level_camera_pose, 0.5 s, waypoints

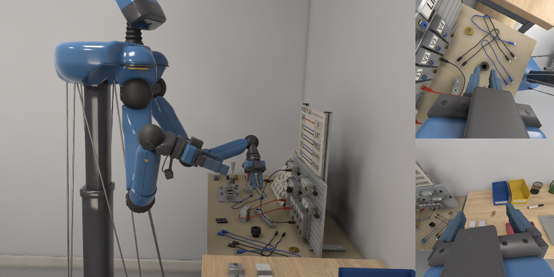R 48 288 1205, 92 37 12, 13 0 -99, 94. L 253 552 1902, 13 85 -50, -97 0 -24, 24. Base. Camera 785, 1 17 99, 100 -3 0
R512572551592537512513500401094 L563638726513585450403500476024 B500500500

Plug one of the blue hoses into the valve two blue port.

L550653708484586452405500533024
